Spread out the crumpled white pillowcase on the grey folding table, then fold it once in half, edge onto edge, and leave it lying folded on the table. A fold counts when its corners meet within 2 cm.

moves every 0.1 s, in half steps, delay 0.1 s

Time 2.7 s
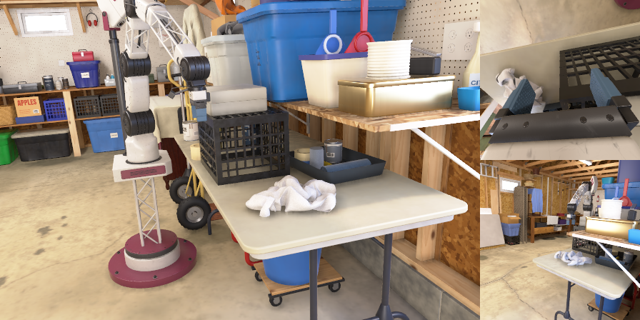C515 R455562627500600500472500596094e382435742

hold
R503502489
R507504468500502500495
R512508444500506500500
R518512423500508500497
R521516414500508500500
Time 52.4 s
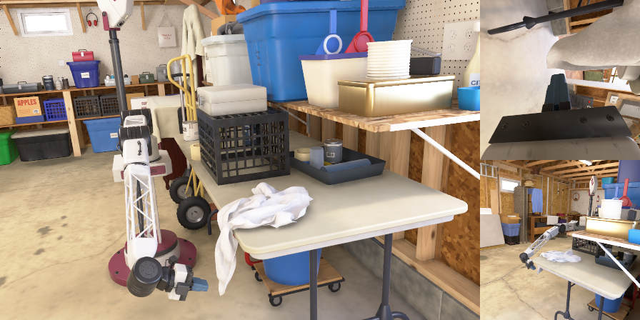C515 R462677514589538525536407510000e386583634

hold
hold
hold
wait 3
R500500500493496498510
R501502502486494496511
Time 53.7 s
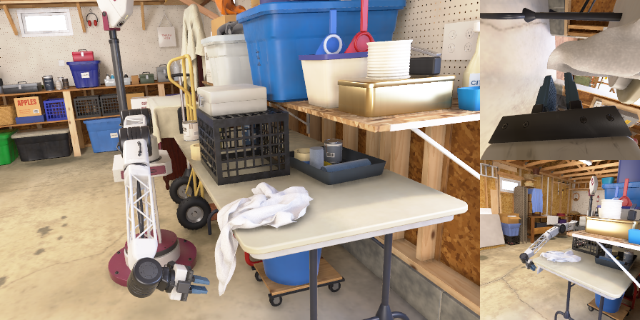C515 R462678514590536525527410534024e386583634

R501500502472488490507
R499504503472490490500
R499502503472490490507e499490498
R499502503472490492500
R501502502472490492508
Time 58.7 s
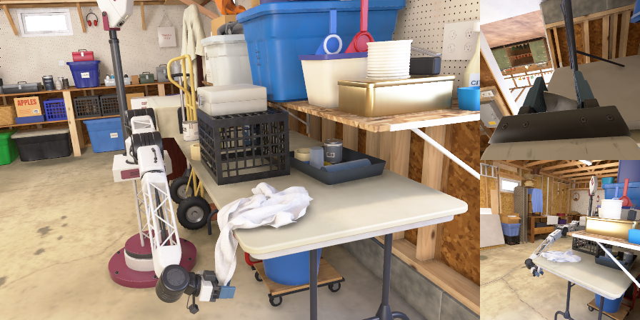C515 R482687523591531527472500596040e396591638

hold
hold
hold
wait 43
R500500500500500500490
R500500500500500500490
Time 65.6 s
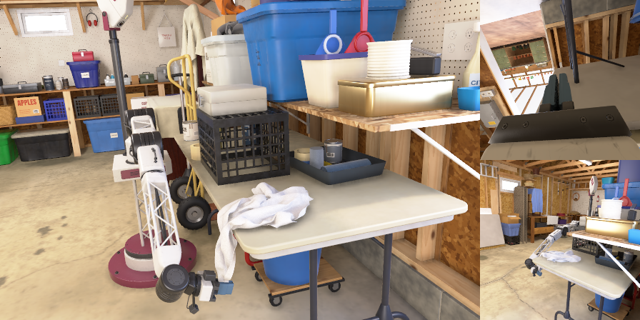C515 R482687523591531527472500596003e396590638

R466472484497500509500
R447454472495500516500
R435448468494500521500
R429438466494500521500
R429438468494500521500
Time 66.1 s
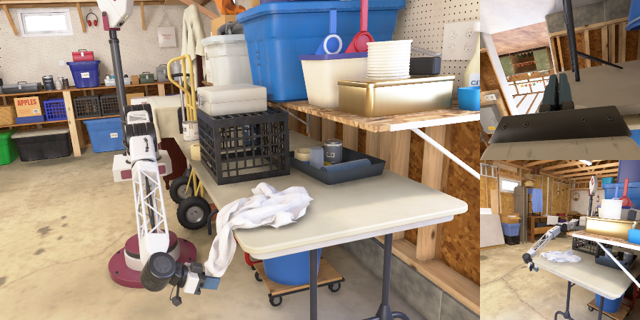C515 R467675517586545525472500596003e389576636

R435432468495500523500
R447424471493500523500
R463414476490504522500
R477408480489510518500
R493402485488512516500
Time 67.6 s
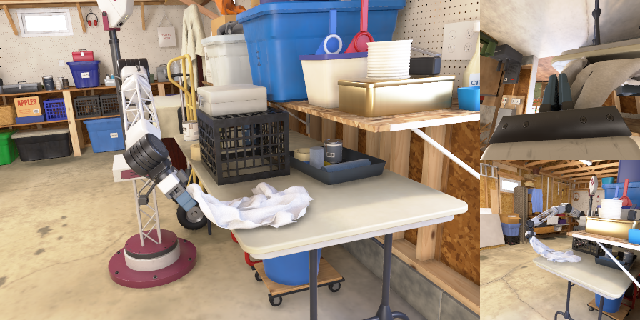C515 R460601505557581487495519598003e389512655

R542412500485512505500
R549414502484512503500
R558416503485512500500
R559418502485512500500
R559420502484512503500
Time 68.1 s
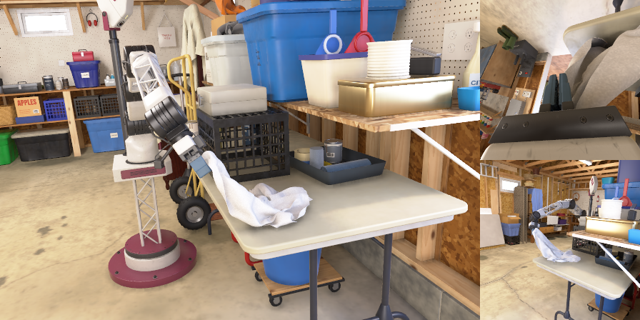C515 R474578505552580470505532594003e395501663

R562418504484512503500
R560420504485512500500
R562420504485510500500
R559420502484510503500
R560420504484512503500
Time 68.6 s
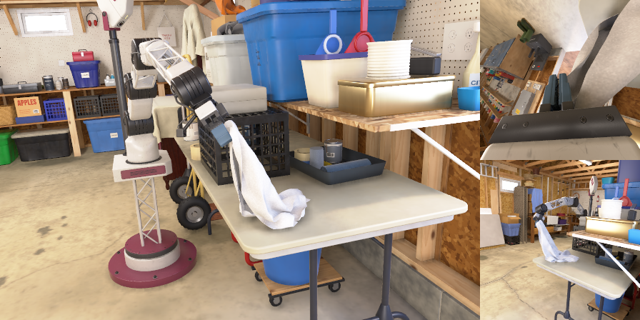C515 R490556506546576454514545588003e404495670

R558420503484512501500
R547436504487510500500
R532458502492506500500
R517476501
R506490500498502501500
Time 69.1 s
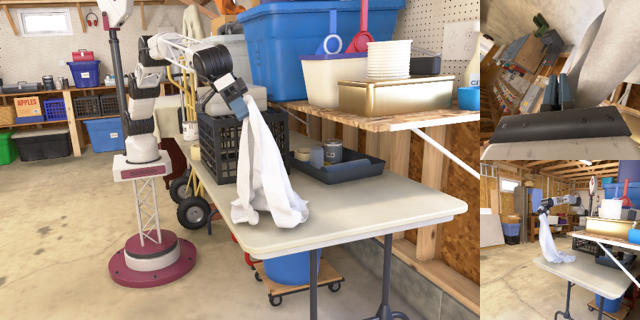C515 R501541507542571443519554582003e409493674

hold
R500500500
hold
hold
R500500500
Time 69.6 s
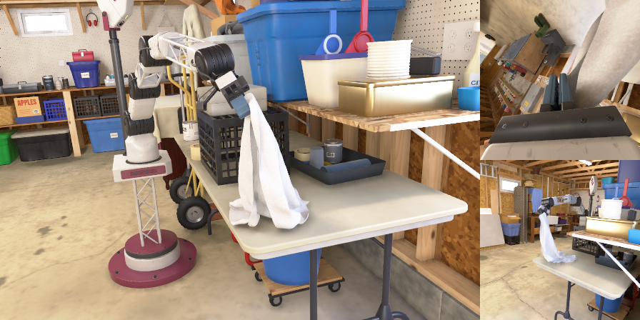C515 R501541507541571443520554582003e409493674

hold
hold
hold
hold
hold
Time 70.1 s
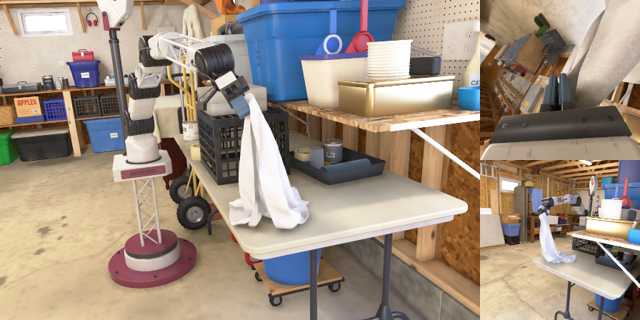C515 R501541507541571443520554582003e409493674

hold
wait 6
R492490502497496505500
R485478505497490509500
R477464507494486514500
R471458509493482517500
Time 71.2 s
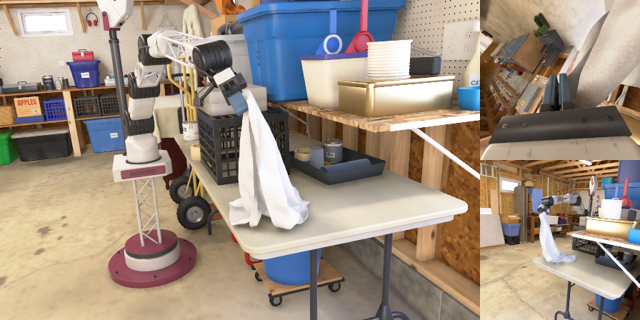C515 R498537508540572444511557581003e408490675

R469454510491482519500
R469456510492482521500
R469456510491482519500
R467456508491482519500
R467460508492480521500
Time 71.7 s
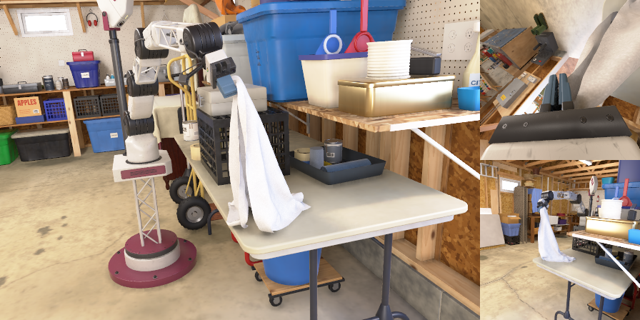C515 R490526510537574444489563577003e404484678

R465458509494480521500
R463460509493482519500
R463464509493482517500
R464468507495482516500
R464468507495482516500
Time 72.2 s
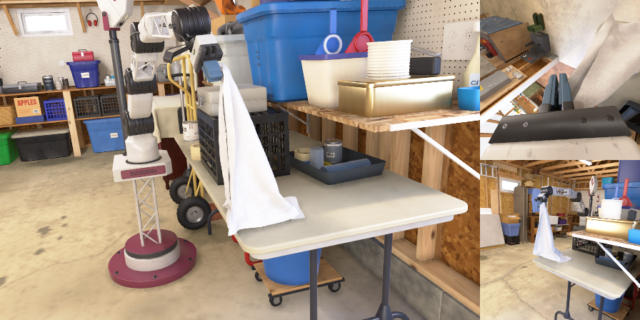C515 R480515513533577446462563567003e399477682

R463470508495482516500
R461470508497484516500
R458472507497484516500
R458470507495482516500
R459472509497482516500
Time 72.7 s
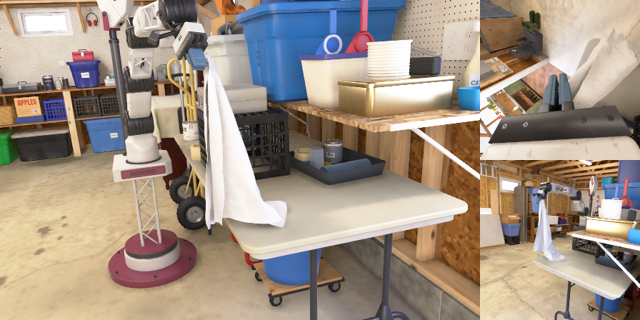C515 R469507515530579447443559557003e394472685

R459474509497482518500
R456474507495482516500
R458472507495484516500
R464476505498486513500
R474484504499488511500
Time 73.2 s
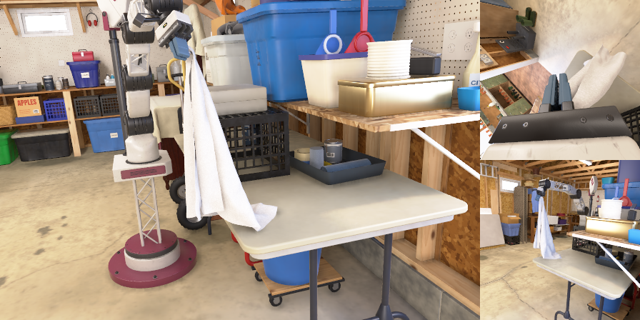C515 R459500517526582448428552545003e390467688

R484490503
R494494502499498503500
R500498500
hold
hold
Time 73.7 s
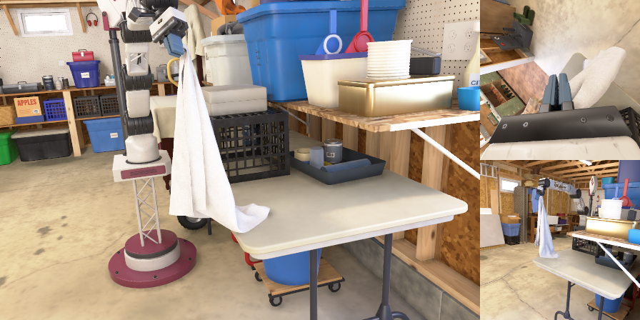C515 R456499517525582449424549542003e388466689

hold
hold
hold
hold
hold
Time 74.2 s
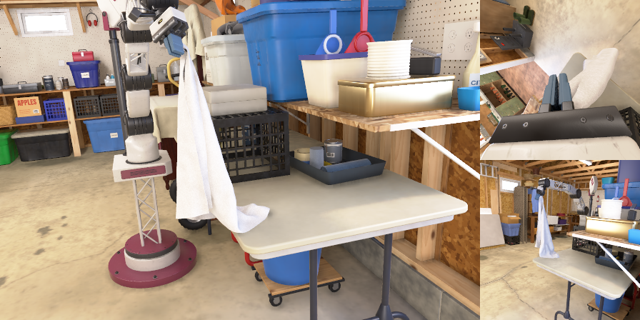C515 R456499517525582449424549542003e388466689

hold
hold
hold
hold
hold
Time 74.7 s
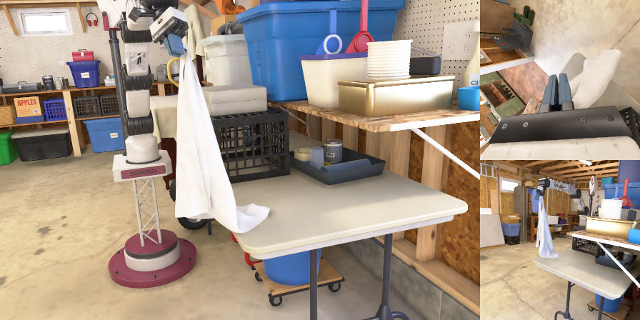C515 R456499517525582449424550542003e388466689

hold
hold
hold
hold
hold
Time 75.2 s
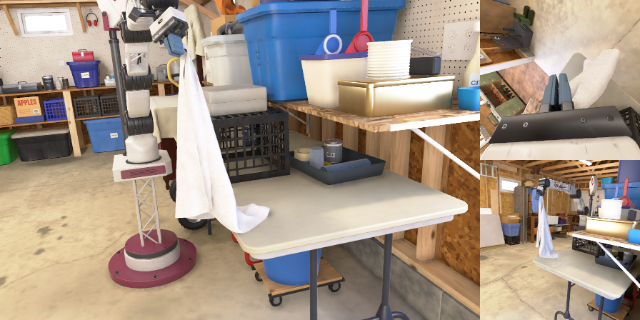C515 R456499517525582449424550542003e388466689

hold
hold
hold
hold
hold
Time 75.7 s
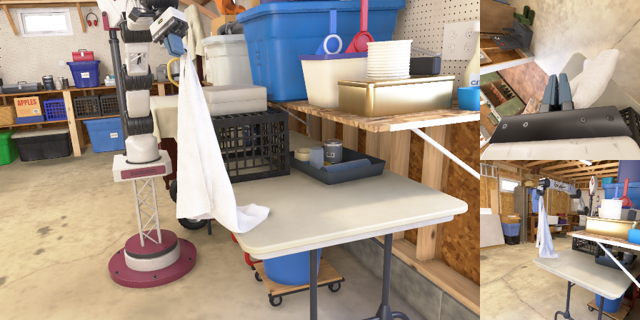C515 R456499517525582449424550542003e388466689

hold
R483494499501498502500
R464488499501498504500
R447482498502498506500
R436480497502496508500
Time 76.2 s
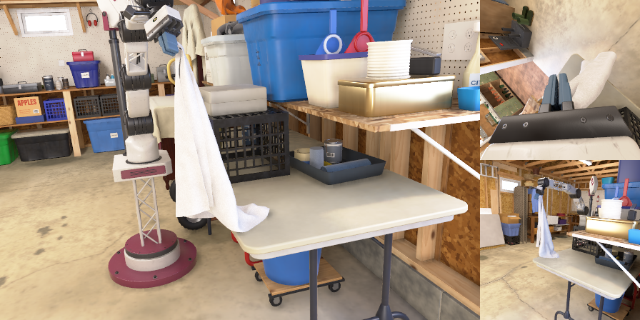C515 R450496517524583449422547541003e385465689

R430478497504496507500
R428476497504496507500
R428478497503496510500
R434478498503496510500
R445482498
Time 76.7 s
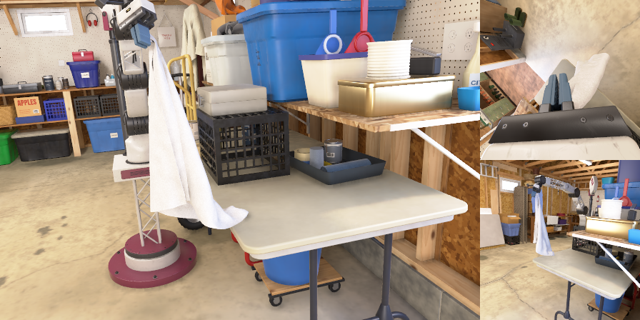C515 R431490516519586453417540539003e378462689

R460486498501498504500
R481494500
R494498500
hold
hold
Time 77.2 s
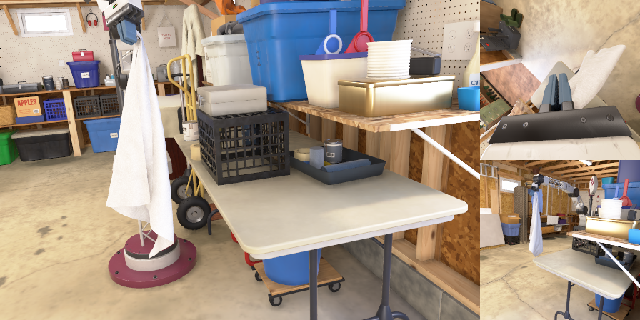C515 R425489516518587453416539539003e376462690

R500500500
hold
hold
hold
hold
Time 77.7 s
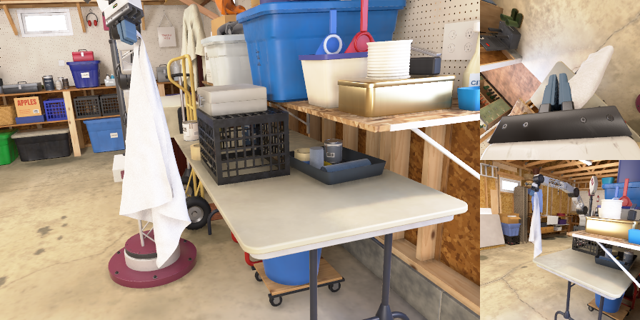C515 R425489516518587453416539539003e376462690

hold
hold
hold
hold
hold
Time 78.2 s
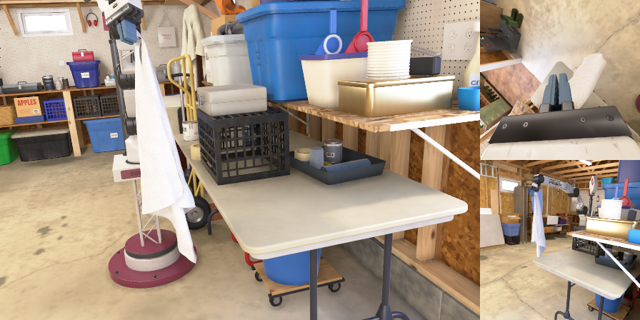C515 R425489516518587453416539539003e376462690

hold
hold
hold
hold
hold
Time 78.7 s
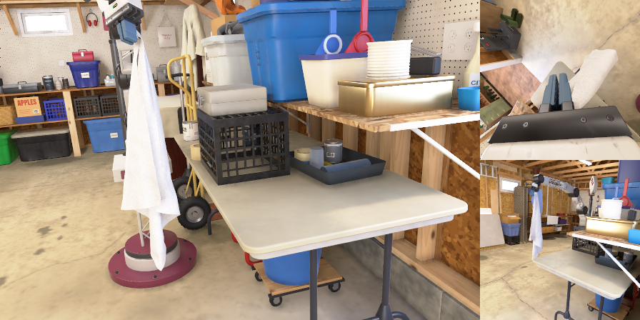C515 R425489516518587453416539539003e376462690

hold
hold
hold
hold
R521504502
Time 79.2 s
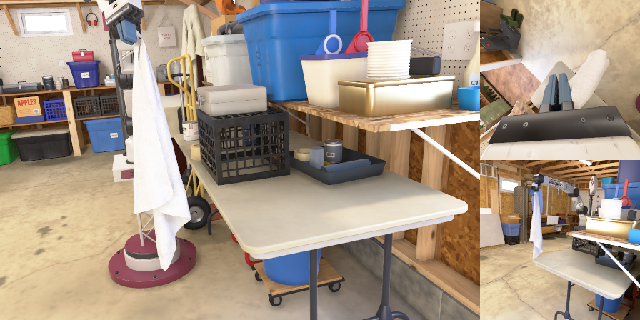C515 R425489516518587453416539539003e376462690

R545510505502500499500
R563514507501500497500
R572516509501502496500
R574518510503502497500
R576518510503500497500
